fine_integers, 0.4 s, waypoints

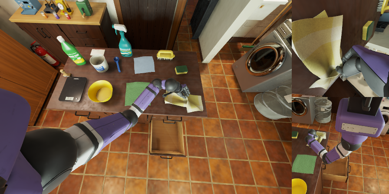R 471 339 629, 69 -44 -58, 16 87 -47, 0, tips 15 42 123, 18 52 120, 4 49 123, -13 48 120, -28 49 106. Base. Camera 197 56 1308, -2 36 -93, 100 6 0
47121,33874,62935,-536,22709,-6475,0,1491,4171,12271,1831,5223,12012,361,4865,12300,-1256,4799,11953,-2773,4939,10591,0,0,0

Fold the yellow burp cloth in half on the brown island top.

47312,31025,65931,2191,23990,-3796,0,1861,6695,11020,1967,3892,11531,424,4173,11957,-1257,4794,11953,-2764,4936,10591,0,4,0
